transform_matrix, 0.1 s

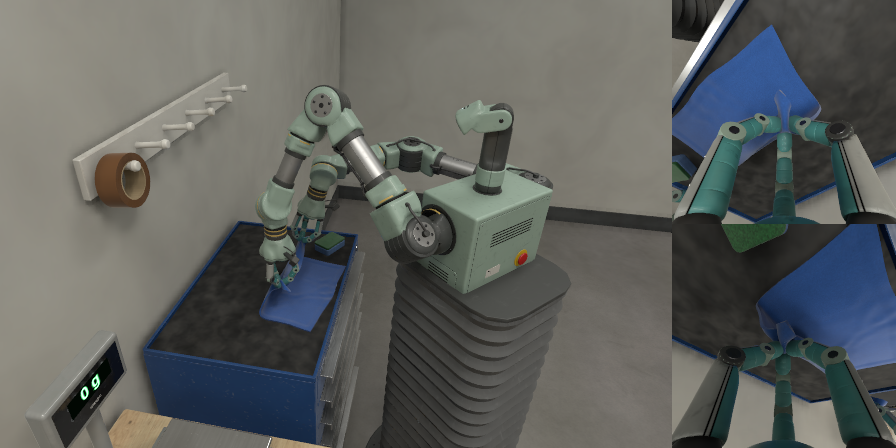R 491 254 112, 11 28 -95, -86 51 5, 3, tips 0 -9 144, 9 6 144, -7 3 143. L 330 418 110, -3 -2 -100, -52 85 0, 6, tips 0 12 145, 9 -5 143, -9 -5 144. Camera -624 885 918, 71 -49 -51, -56 -83 1
right matrix: -0.498 -0.860 0.112 0.491 -0.814 0.508 0.281 0.254 -0.298 0.049 -0.953 0.112; gripper: 0.003; thumb: 0.000 -0.009 0.144; index: 0.009 0.006 0.144; middle: -0.007 0.003 0.143
left matrix: -0.853 -0.521 -0.029 0.330 -0.521 0.853 -0.018 0.418 0.034 0.000 -0.999 0.110; gripper: 0.006; thumb: 0.000 0.012 0.145; index: 0.009 -0.005 0.143; middle: -0.009 -0.005 0.144

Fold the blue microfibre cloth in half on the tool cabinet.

right matrix: -0.499 -0.860 0.108 0.492 -0.816 0.508 0.276 0.255 -0.292 0.050 -0.955 0.111; gripper: 0.000; thumb: 0.000 0.001 0.138; index: -0.007 -0.003 0.134; middle: 0.007 -0.004 0.134
left matrix: -0.853 -0.521 -0.032 0.331 -0.520 0.854 -0.020 0.419 0.038 -0.001 -0.999 0.109; gripper: 0.000; thumb: 0.000 0.001 0.138; index: -0.006 0.003 0.134; middle: 0.006 0.003 0.135
